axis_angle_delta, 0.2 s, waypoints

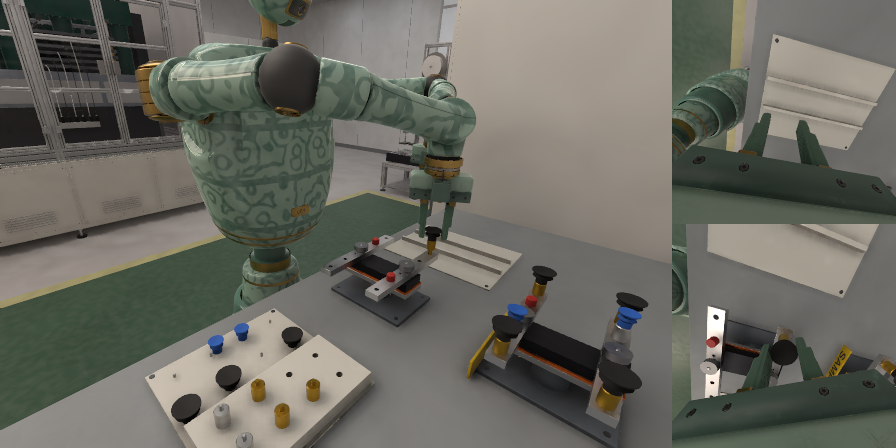R 489 64 134, 0 0 -100, 87 50 0, 33. L 367 271 150, 0 0 -100, 100 1 0, 37. Base. Camera 754 -508 393, -63 67 -38, 72 69 2

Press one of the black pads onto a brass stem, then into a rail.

right position: 0.1 0.0 -0.7; rotation: 0.81 -0.34 0.48 0.1; gripper: 2.2
left position: 0.0 0.0 0.0
base: 0.0 0.0 0.0
